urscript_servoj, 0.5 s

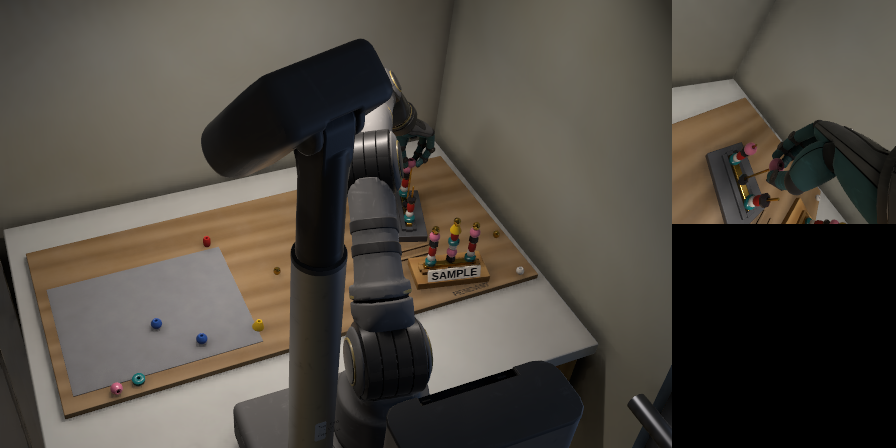R joints 10 43 -20 70 -21 53 71, 545 -283 156, -1 4 -100, 12 -99 -4, 13, tips 12 26 104, 20 52 105, 6 51 105. Torso joints 583. Base. Camera -589 386 1160, 68 -31 -67, -38 -92 5
servoj([0.1703, 0.7419, -0.3457, 1.2232, -0.3633, 0.9313, 1.2348])
rq_move(215)
set_thumb([0.012, 0.026, 0.104])
set_index([0.020, 0.052, 0.105])
set_middle([0.006, 0.051, 0.105])
set_torso([0.583])
set_base([0.000, 0.000, 0.0000])

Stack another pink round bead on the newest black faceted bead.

servoj([0.1649, 0.7876, -0.3528, 1.2605, -0.3690, 0.8581, 1.2742])
rq_move(255)
set_thumb([0.013, 0.031, 0.102])
set_index([0.019, 0.050, 0.104])
set_middle([0.005, 0.049, 0.105])
